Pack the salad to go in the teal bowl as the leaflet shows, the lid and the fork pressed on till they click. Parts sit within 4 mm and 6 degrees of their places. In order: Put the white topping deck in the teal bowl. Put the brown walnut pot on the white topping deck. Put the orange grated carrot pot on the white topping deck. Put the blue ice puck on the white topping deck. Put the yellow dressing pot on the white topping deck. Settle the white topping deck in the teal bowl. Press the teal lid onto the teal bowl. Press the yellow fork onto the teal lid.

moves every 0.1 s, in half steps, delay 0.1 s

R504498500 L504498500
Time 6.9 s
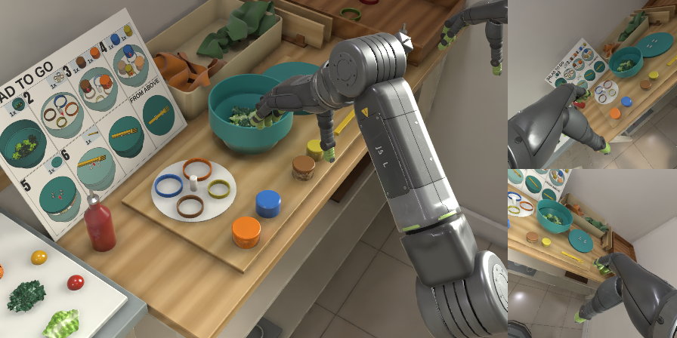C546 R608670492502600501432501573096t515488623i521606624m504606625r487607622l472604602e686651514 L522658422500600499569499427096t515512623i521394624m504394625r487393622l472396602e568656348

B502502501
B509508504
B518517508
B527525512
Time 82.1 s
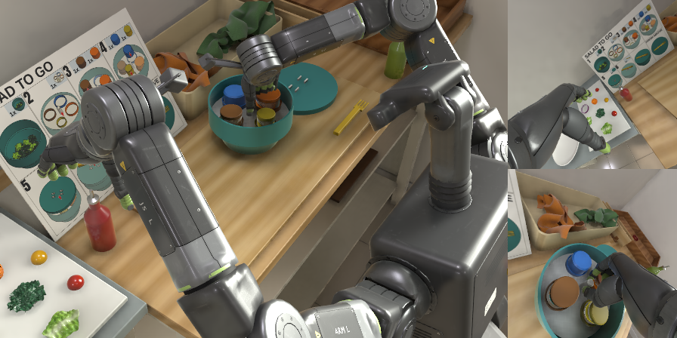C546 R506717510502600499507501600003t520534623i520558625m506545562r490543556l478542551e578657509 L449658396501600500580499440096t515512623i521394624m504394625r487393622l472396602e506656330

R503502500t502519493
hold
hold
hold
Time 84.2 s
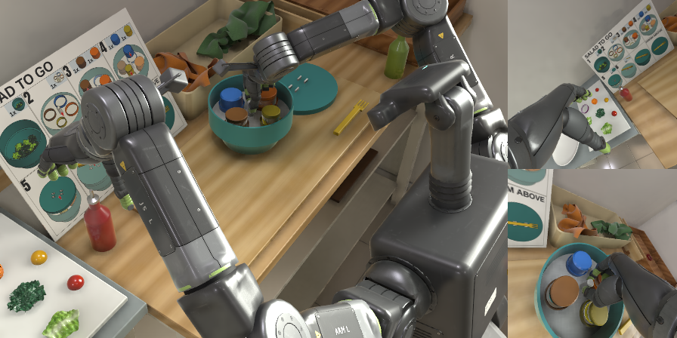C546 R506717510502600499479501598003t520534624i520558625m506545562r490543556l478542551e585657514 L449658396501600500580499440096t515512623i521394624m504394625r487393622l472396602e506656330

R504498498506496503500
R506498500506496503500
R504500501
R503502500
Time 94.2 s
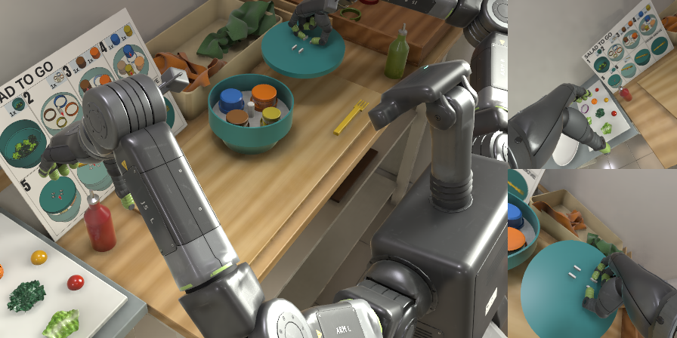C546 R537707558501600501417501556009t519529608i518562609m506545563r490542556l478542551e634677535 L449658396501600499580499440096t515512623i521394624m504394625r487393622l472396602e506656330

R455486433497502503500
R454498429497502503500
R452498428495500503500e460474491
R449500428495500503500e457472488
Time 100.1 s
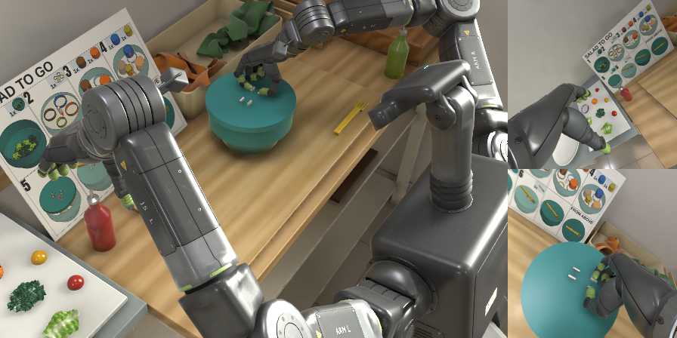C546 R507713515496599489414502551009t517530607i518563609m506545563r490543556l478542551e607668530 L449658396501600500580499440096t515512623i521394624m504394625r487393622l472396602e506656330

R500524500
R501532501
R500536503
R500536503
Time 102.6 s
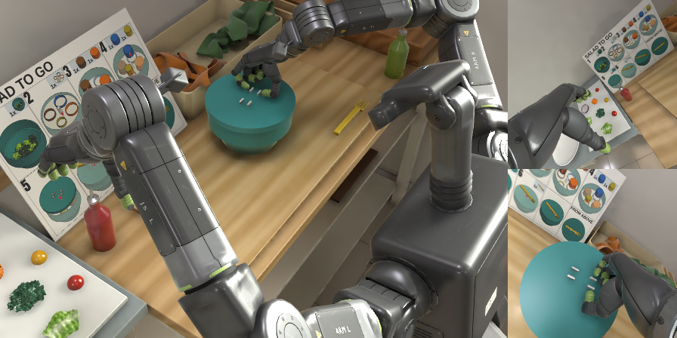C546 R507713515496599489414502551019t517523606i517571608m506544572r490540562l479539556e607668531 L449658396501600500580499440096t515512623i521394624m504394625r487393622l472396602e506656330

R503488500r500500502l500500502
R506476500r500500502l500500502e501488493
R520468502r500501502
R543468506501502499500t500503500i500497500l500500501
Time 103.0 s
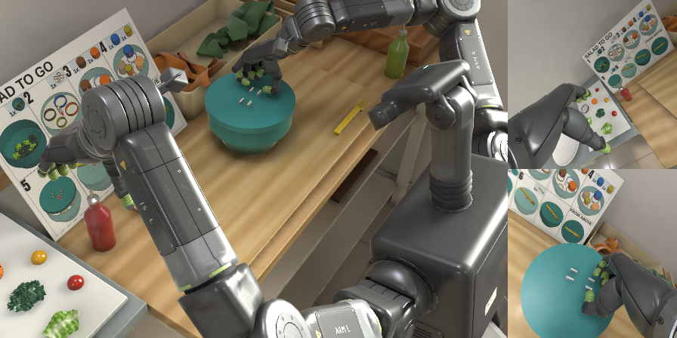C546 R507710515496599489414502551020t517523606i517571608m506544574r490539565l479539559e607667530 L449658396501600499580499440096t515512623i521394624m504394625r487393622l472396602e506656330

R574480513504502498500t500504499i500496498r500501500
R600492520505502497500t500502500i500498500r500500501
R613500523507504495500t500503499i500496499m500500499r500500499
R612500522507504495500t501508497i502492497m500500497r500500497l501500498e591540515
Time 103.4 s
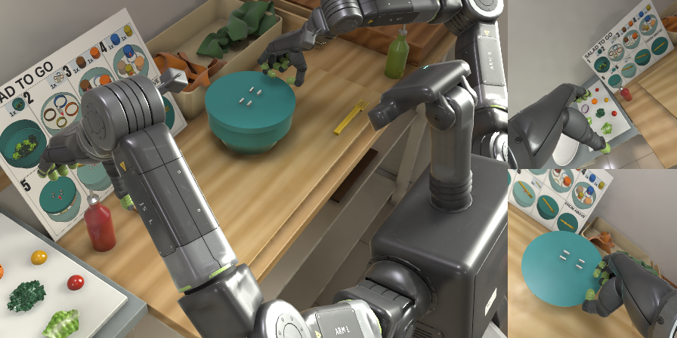C546 R523707518497600492415502553015t517526606i517568607m506544574r490540566l478539559e619668532 L449658396501600500580499440096t515512623i521394624m504394625r487393622l472396602e506656330

R610500521507504495500t500499500i500499500m500500501r499500500l501500500e584556516
R610502521507502495500i499504502r500500501l500500501e583564512
R609512519507502495500t500495502m500500502e585566504
R604526518505504497500e581574500
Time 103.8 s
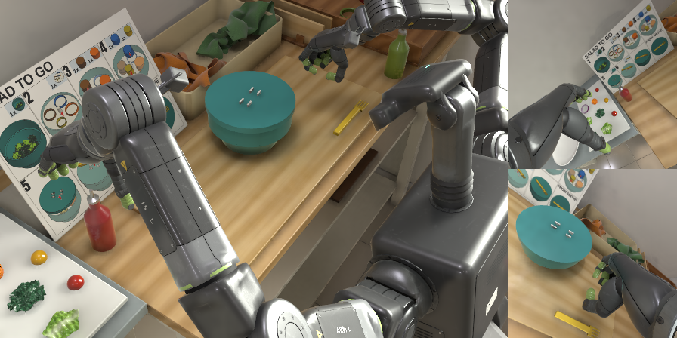C546 R546707523499600498416500555014t517526606i517567607m506544574r490540566l479539559e638678535 L449658396501600500580499440096t515512623i521394624m504394625r487393622l472396602e506655330

R587544516504504496500
R569558513504502496500
R547572507
R529574504
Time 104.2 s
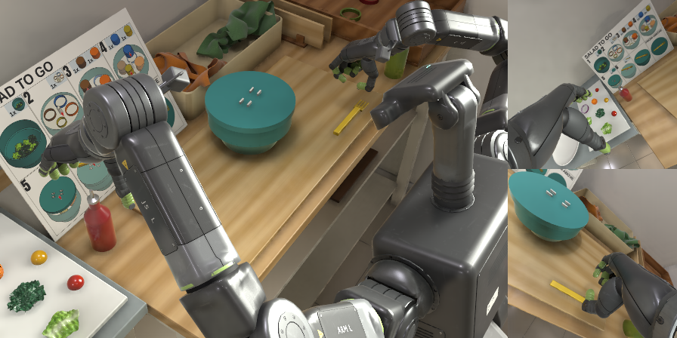C546 R563718527501600501417500557016t517525606i517568608m506544574r490540566l478539560e653693534 L450658396501600500580499440096t515512623i521394624m504394625r487393622l472396602e506655330

R514564502
R504548498
R503530497
R501518499
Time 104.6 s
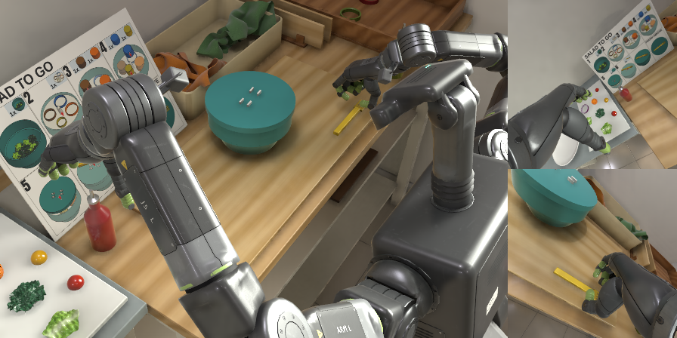C546 R565730527501600501417500556016t517525606i517568608m506544574r490540566l478539560e660700532 L449658396501600499580499440096t515512623i521394624m504394625r487393622l472396602e506655330

R501508499
hold
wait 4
R500498497
hold
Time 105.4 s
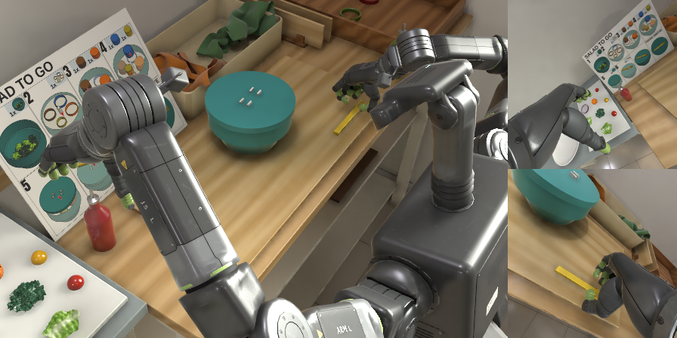C546 R565732527501600501417501556016t517525606i517568608m506544574r490540566l478539560e660701532 L449658396501600499580499440096t515512623i521394624m504394625r487393622l472396602e506655330

hold
hold
R499508501500502500500
R496520502
R497530500
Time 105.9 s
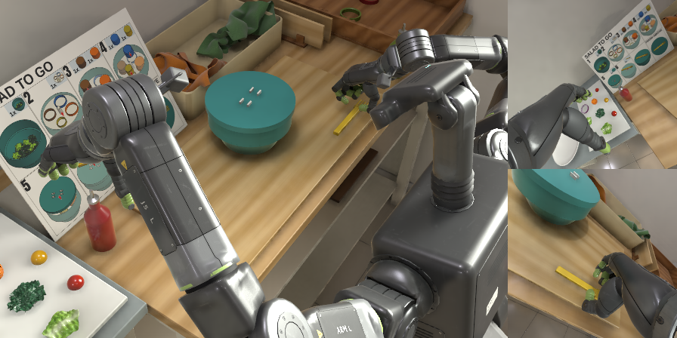C546 R565732527501600501418500557016t517525606i517568608m506544574r490540566l478539560e660701532 L449658396501600499580499440096t515512623i521394624m504394625r487393622l472396602e506655330

R500534500
R501528499
R501516499
R501506499
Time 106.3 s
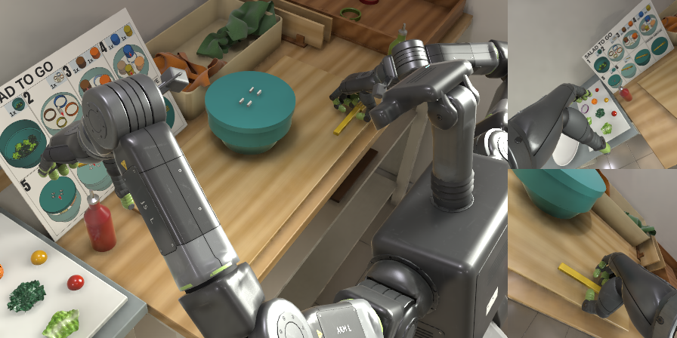C546 R564739527501600501418501557016t517525606i517568608m506544574r490540566l478539560e660703532 L449658396501600499580499440096t515512623i521394624m504394625r487393622l472396602e506655330

hold
hold
Rt500502500i501497499
Rt500508500i501495499
Rt500510500i501495500
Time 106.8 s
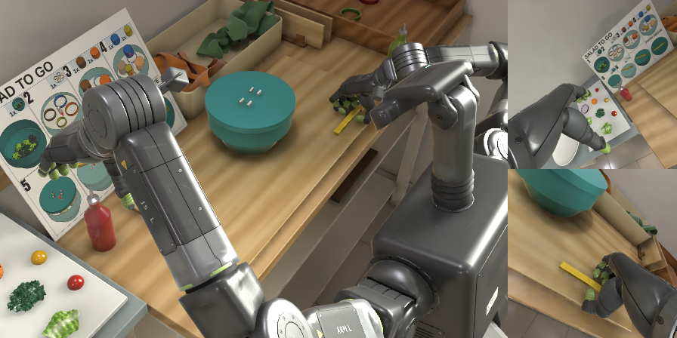C546 R564740527501600501418501557015t517526606i517568608m506544574r490540566l478539560e661703532 L449658396501600499580499440096t515512623i521394624m504394625r487393622l472396602e506655330

Ri500495500
Rt500499500i500495500
Rt500498500i500495500
Rt500496500i500499500
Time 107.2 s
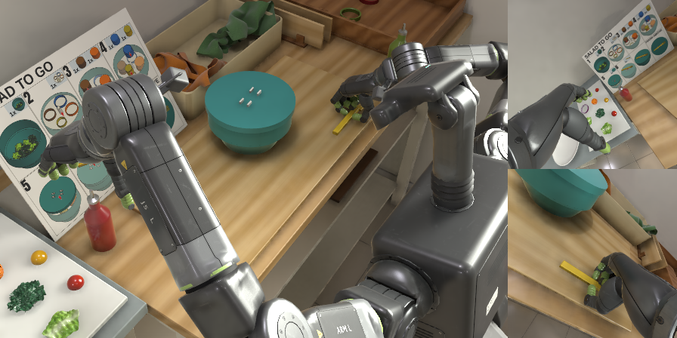C546 R564740527501600501418501557004t517534606i518562608m506544574r490540566l478539560e661703532 L449658396501600499580499440096t515512623i521394624m504394625r487393622l472396602e506655330

Rt500505497i501494496m500500498r500500499l500500499
Rt502513493i503487492m500500497r500500497l501500497
Rt503520489i504481489m500500497
Rt502518490i503482489m500500497r500500497l501501497
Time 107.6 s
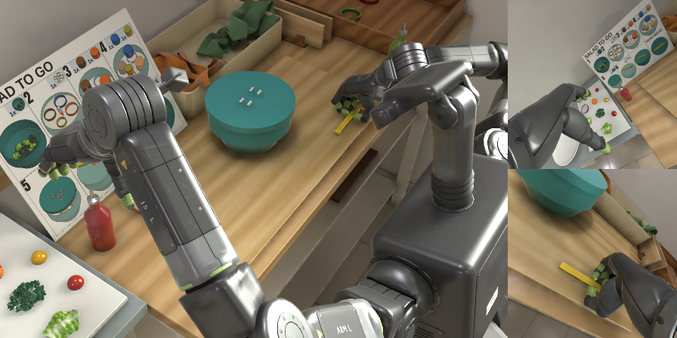C546 R564740527501600501418501557003t518533605i519559607m506544572r490540565l479539558e661703532 L449658396501600499580499440096t515512623i521394624m504394625r487393622l472396602e506655330

Ri502482489m500500497r500500497l501500498
R500496500t502516491i503484490m500500497l500500498
R501490499t501514493i502486492m500500497r500500497l500500498
R501478499t501511494i502488493m500500497l500500498
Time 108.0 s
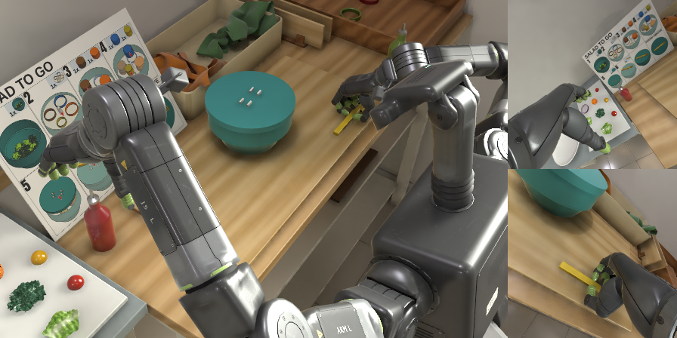C546 R564740527501600501418501557002t518534606i518558608m506544569r490540561l479540555e660703532 L449658396501600499580499440096t515512623i521394624m504394625r487393622l472396602e506655330

R501462499t500509495i501490494m500500497r500501497l500501498
R501444499t501508496i501492495m500500497l500501498
R501420499t501507496i502493496r500501498l500501498
R501400499501500499500t500506497m500501498
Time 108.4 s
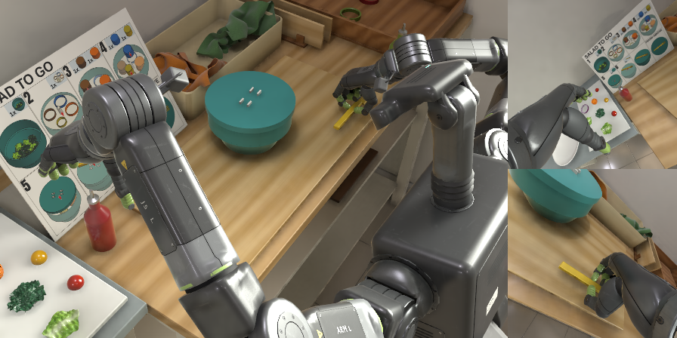C546 R564733527501600501418500557003t518533607i518558608m506544565r490541558l479540553e659701532 L449658396501600499580499440096t515512623i521394624m504394625r487393622l472396602e506655330

R490390496t500505497i500494497r499501499l500501499e466444508
R474394493i500495497m500501499
R445412486500498500500t500504498r499501499
R418438478500496500500r500502499
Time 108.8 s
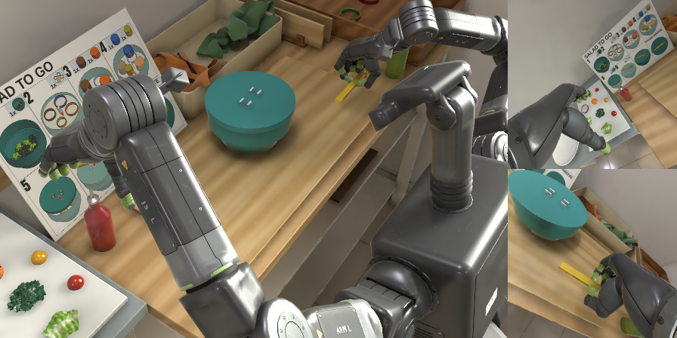C546 R562712526502600501418500557003t518534606i518558608m506545563r490542557l478542551e652691534 L449658396501600499580499440096t515512623i521394624m504394625r487393622l472396602e506656330

R398468473500496500500
R389490471
R389502471500496500500e401452497
R393502469e403458491
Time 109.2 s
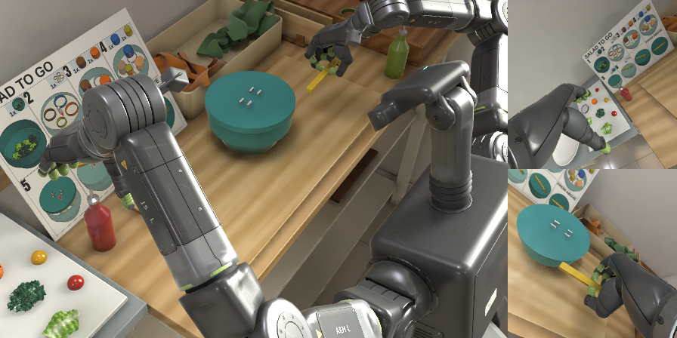C546 R542704521502600501417501555003t518533606i518558608m506545563r490543556l478542551e633677535 L449658396501600499580499440096t515512623i521394624m504394625r487393622l472396602e506656330

R396498472500496503500e404466487
R396498472
R399498475500498503500
R407502476500496503500
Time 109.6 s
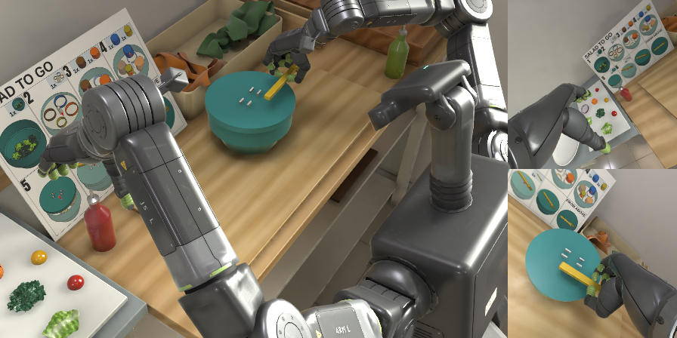C546 R520704515502600501415501553003t518533606i518558608m506545563r490543556l478542551e612669532 L449658396500600500580499440096t515512623i521394624m504394625r487393622l472396602e506656330

R434508484
R465516491
R488516495
R500512500
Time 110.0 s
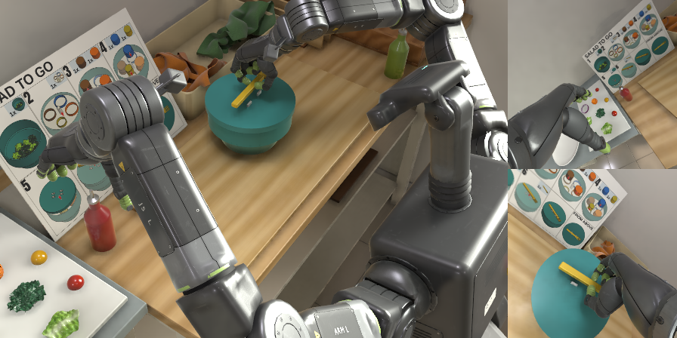C546 R504706511502600501414501551003t518533606i518558608m506545563r490543556l478542551e598668528 L449659395501600500580499440096t515512623i521394624m504394625r487393622l472396602e506656330

hold
hold
hold
R503498500
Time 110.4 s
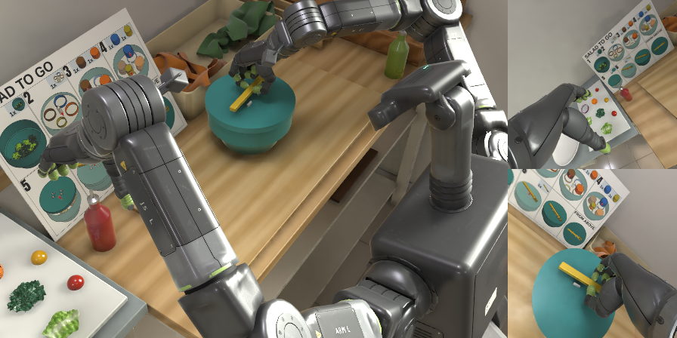C546 R504708511501600501414501551003t518533606i518558608m506545563r490543556l478542551e598669529 L449658396501600500580499440096t515512623i521394624m504394625r487393622l472396602e506656330

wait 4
R504498501
hold
hold
hold
R503502500493498493500
R501504501486498485500
R499506501482496481500
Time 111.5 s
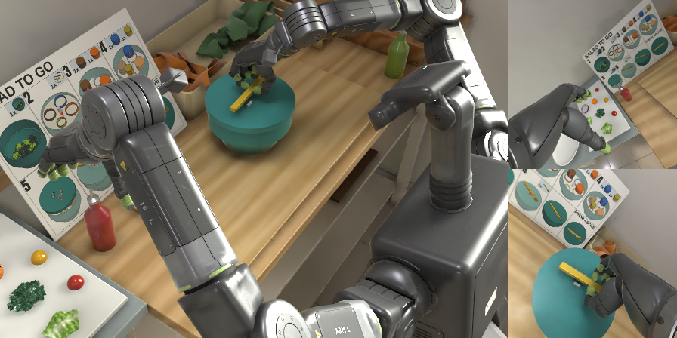C546 R504708511503600499414503551003t518533606i518558608m506545563r490543556l478542551e598670529 L449658395501600500580499440096t515512623i521394624m504394625r487393622l472396602e506656330

R500506500479496481500
R501510501484496485500
R501508501491498492500
R500506500
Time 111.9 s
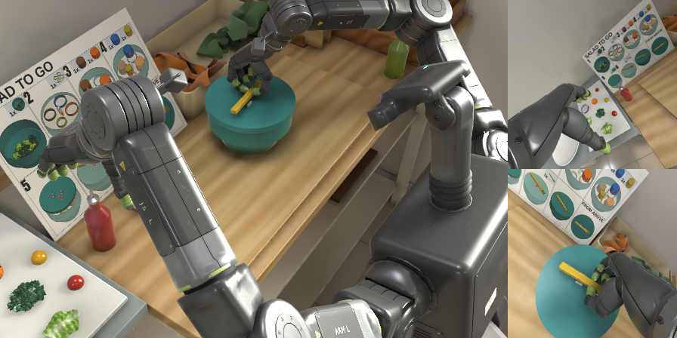C546 R504710510516598487414520547003t518533606i518558608m506545563r490543556l478542551e593672528 L449658396501600500580499440096t515512623i521394624m504394625r487393622l472396602e506656330

R499502501
R497502503502500504500
R499502501505500510500e510496501
R501502501509500516500
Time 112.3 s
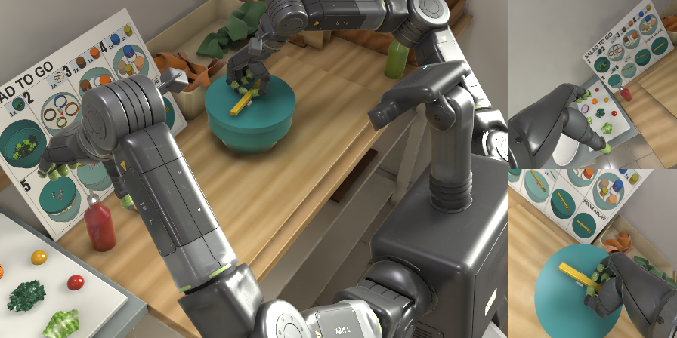C546 R504711510517598486414521547003t518533607i518558608m506545563r490543556l478542551e592672529 L449658395501600500580499440096t515512623i521394624m504394625r487393622l472396602e506656330

R503502500514500523500t500505497i501495497
R504504501513502522500
R506510500509502516500
R504512501t500506497
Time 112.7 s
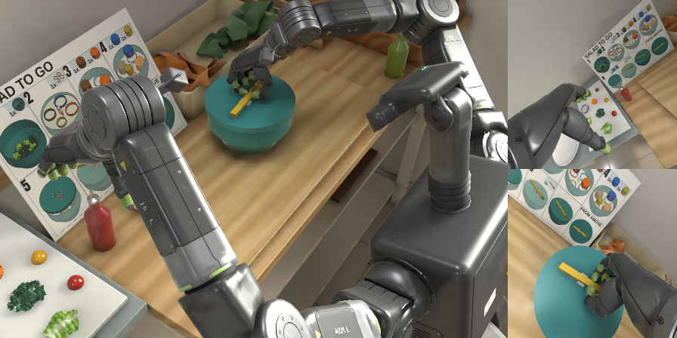C546 R503712510503600494412506548003t518533607i518557607m506545563r490543556l478542551e598672530 L449658396501600500580499440096t515512623i521394624m504394625r487393622l472396602e506656330

R503514500t500507497i501493497
R501514501500500500500t500508496i501492496
Rt501509496i502491496
Ri502490495
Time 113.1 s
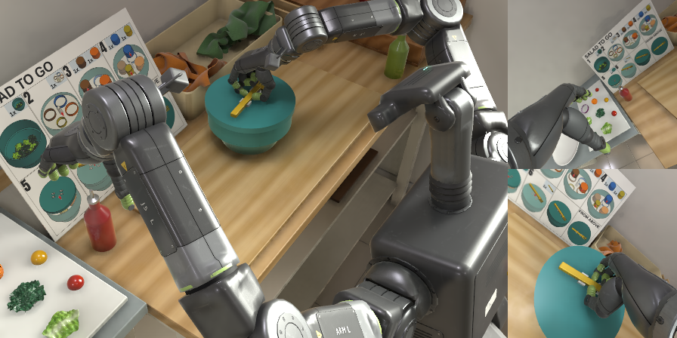C546 R503713510498600496412501548003t518533606i518558607m506545563r490543556l478542551e599673531 L449658395501600500580499440096t515512623i521394624m504394625r487393622l472396602e506656331

Rt501510496
hold
R501510501
R501504501
R501500501
R501498501
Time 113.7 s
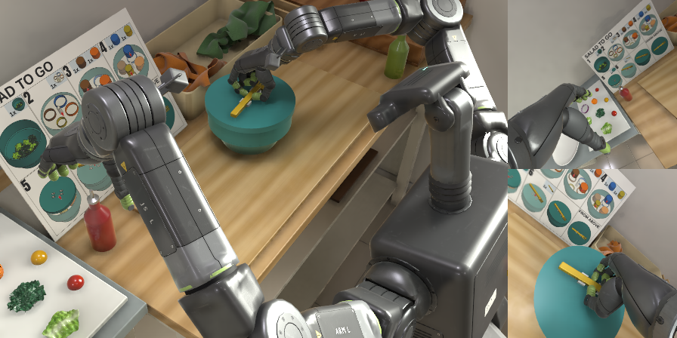C546 R503713510499600496412501548003t518533606i519558607m506545563r490543556l478542551e599673531 L449658396501600500580499440096t515512623i521394624m504394625r487393622l472396602e506656331

R501496501t500505498i501495498
Rt500500499i500500499
Rt500499500i500501500
Rt500498500i500502500
Rt500497501i500503500
Rt500497501i500503500
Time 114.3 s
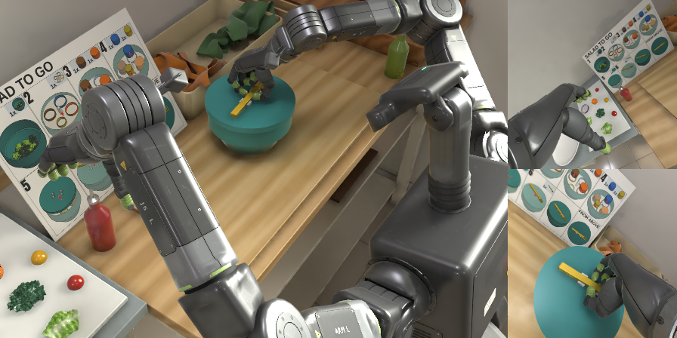C546 R503712510499600496412501548005t518532607i519559608m506545563r490543556l478542551e599672531 L449658396501600500580499440096t515512623i521394624m504394625r487393622l472396602e506656330

Rt500493501i499507500m500499504r500498504l500499503
Rt500496500m500499506r500499503
Rt500498499m500500506r500498507l501498506
Rm500500506r500499504l500499503
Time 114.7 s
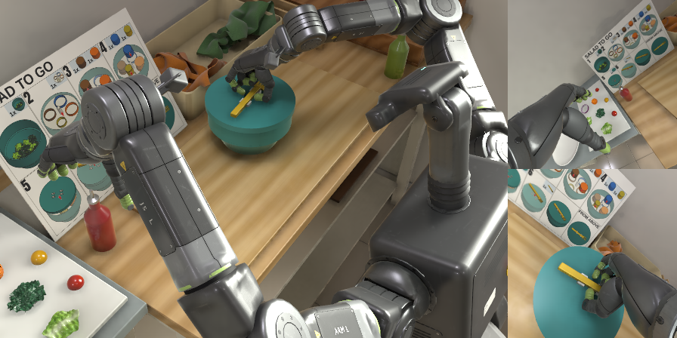C546 R503712511499600496412501548014t518526607i518566608m506544566r490542559l478541553e599672531 L449658396501600500580499440096t515512623i521394624m504394625r487393622l472396602e506656330

Rt499501499m500500505r500500504l500500503
Rm500499504r500500502l500500502
R503492500r500500502
R504482501m500500501
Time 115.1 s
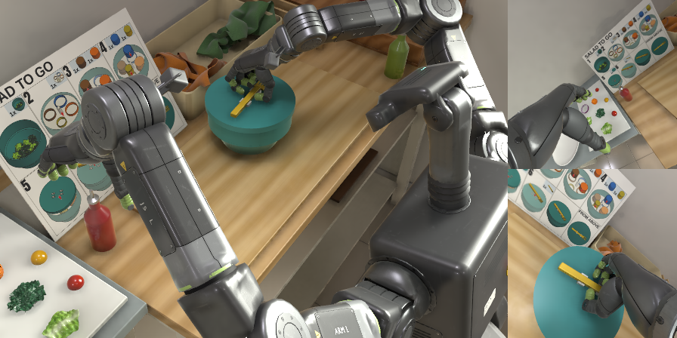C546 R503712510499600496412501548014t517526606i518567608m506544573r490541564l478540557e599672531 L449658396501600500580499440096t515512623i521394624m504394625r487393622l472396602e506656330

R507462501i499501500r500500501l501500501
R511440502r500499501
R531430504t500496500i499504500
R560440511501504499500r500499501l500499501
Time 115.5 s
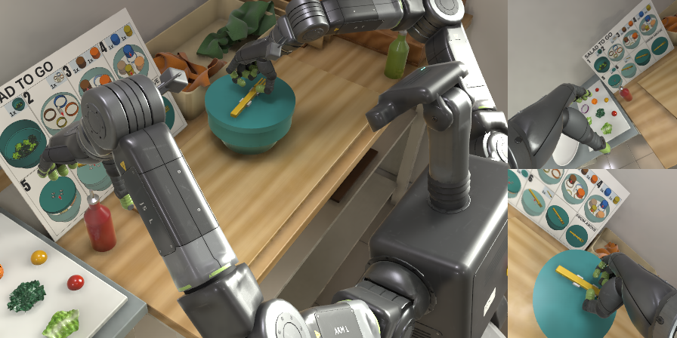C546 R504705511499600496412501548014t517527606i517568608m506544574r490541565l479540559e600670530 L449658396501600500580499440096t515512623i521394624m504394625r487393622l472396602e506656330

R587456519504506498500t500495500i500505500e568486507
R603468523504506498500t499495500i499505500e584496511
R608474524503506497500t499496500i499505500e588506512
R608480527503506497500t499494502i499506501e587518511
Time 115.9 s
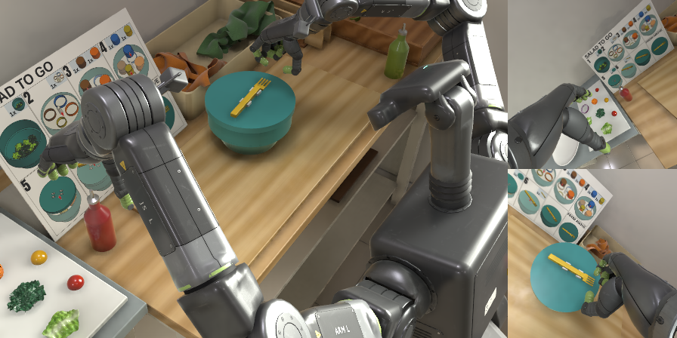C546 R520695514499600498414500551023t517521606i517573608m506544574r490540566l479539560e613667531 L449658396500600500580499440096t515512623i521394624m504394625r487393622l472396602e506655330

R604478528503506497500t500496501i500504500e583518507
R601480526503506497500t499494505i499506506e577522504
R585482519503506497500t499496504i499503504e564520501
R563486513t499496506i499504507e541520502
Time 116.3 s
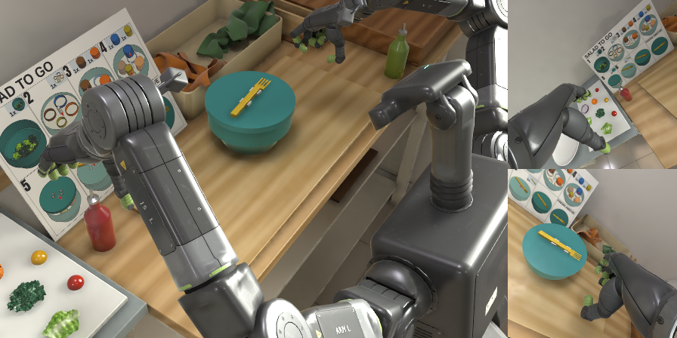C546 R541691520500600500417500555032t516515608i516580610m506544574r490540566l479539560e631671533 L449658396501600500580499440096t515512623i521394624m504394625r487393622l472396602e506655330

R542490510t500497504i500503504e524518503
R527494506501502499500t500498503
R516498503t500498502i500501501
hold
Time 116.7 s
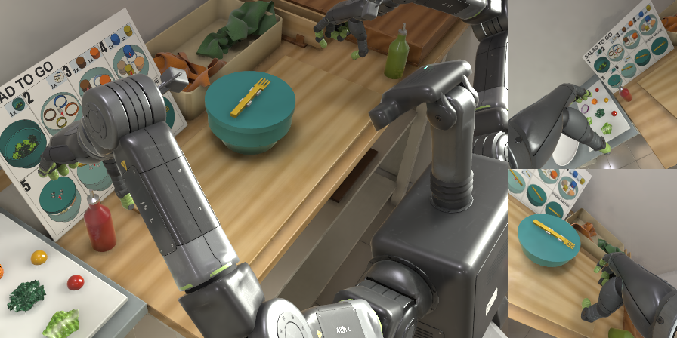C546 R551690523501600501418501557039t515510614i515585616m506544574r490540566l479539560e638675533 L449658396501600499580499440096t515512623i521394624m504394625r487393622l472396602e506656330

hold
hold
R501498499
hold
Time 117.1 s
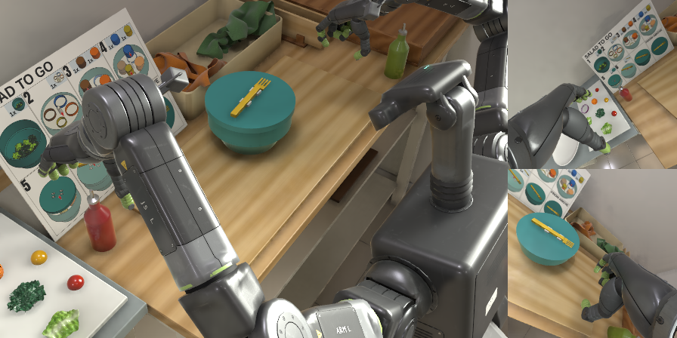C546 R552689523501600501418500557041t515509616i515585617m506544574r490540566l479539560e638675533 L449658396501600499580499440096t515512623i521394624m504394625r487393622l472396602e506656330

hold
hold
R501498499
hold
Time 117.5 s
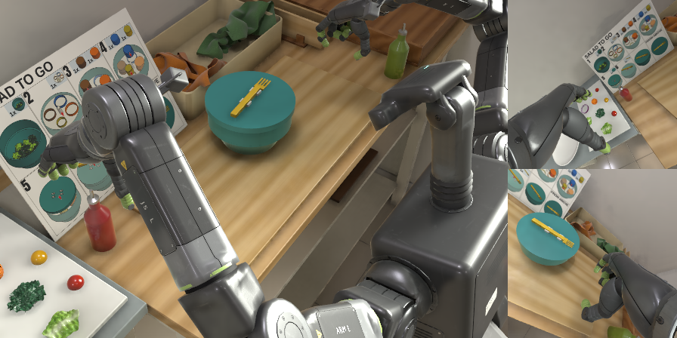C546 R552689523502600501418501557041t515509616i515585617m506544574r490540566l479539560e638675533 L449658396501600499580499440096t515512623i521394624m504394625r487393622l472396602e506656330

hold
